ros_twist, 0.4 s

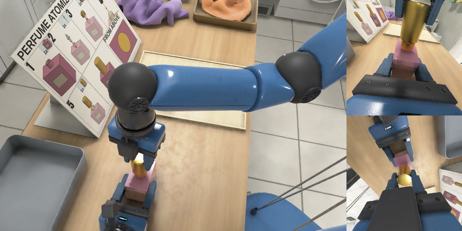R 552 106 143, 0 0 -100, 100 -10 0, 37. L 551 121 44, 5 -97 -24, -100 -5 0, 56. Base. Camera 423 382 703, 13 -58 -80, -96 -29 5

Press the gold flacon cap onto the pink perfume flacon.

right_twist: {linear: {x: -0.001, y: -0.002, z: -0.006}, angular: {x: 0.00, y: 0.00, z: 0.00}}
right_gripper: {position: 0.027}
left_twist: {linear: {x: 0.000, y: 0.000, z: 0.000}, angular: {x: 0.00, y: 0.00, z: 0.00}}
left_gripper: {position: 0.050}
cmd_vel: {linear: {x: 0.000, y: 0.000}, angular: {z: 0.000}}
